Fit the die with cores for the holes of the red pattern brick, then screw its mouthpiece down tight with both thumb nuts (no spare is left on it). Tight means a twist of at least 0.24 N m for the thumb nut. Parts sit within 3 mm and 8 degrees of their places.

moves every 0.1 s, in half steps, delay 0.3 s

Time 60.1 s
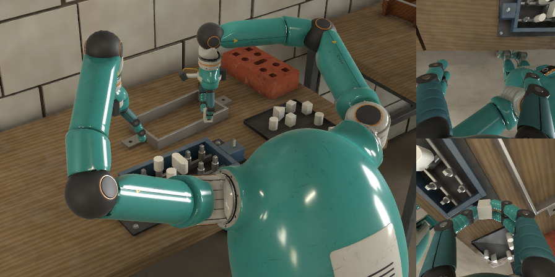C535 R503765658500600500485500599018t500481645i512516646m488517646e579710673 L453717552500600500584500555126t500575645i512426647m488426647e453695486

R434510432500476500500
R429500432500476500500
R430496431500474500500
R435498430499474502500
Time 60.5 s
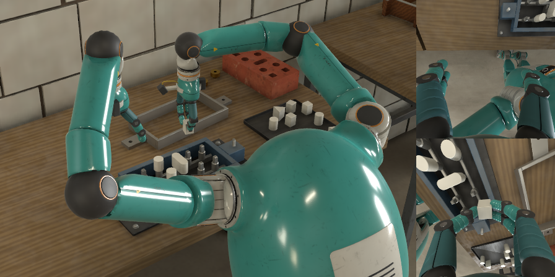C535 R490764643500600500466500594018t500481645i512516646m488517646e563709666 L453717551500600500584500555126t500575645i512426647m488426647e453695486

R437500432500476503500
R436504433500478503500
R441516440
R452528448500496500500
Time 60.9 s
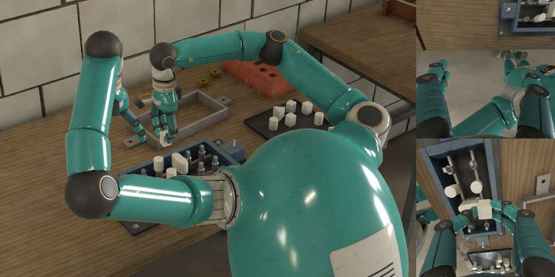C535 R475764629500600500449500586018t500481645i512516646m488517646e547711655 L453717551500600500584500555126t500575645i512426647m488426647e453695486

R469534468
R486532486
R496522499
R500510500
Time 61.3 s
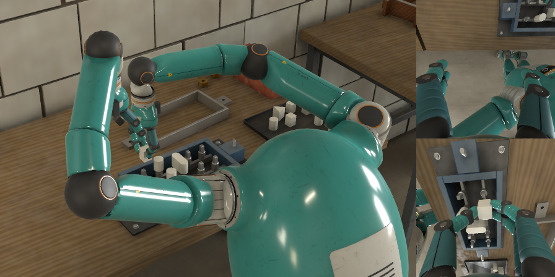C535 R463769616500600500442500582018t500481645i512516646m488517646e534715640 L453717551500600500584500555126t500575645i512426647m488426647e453695486

hold
hold
hold
hold
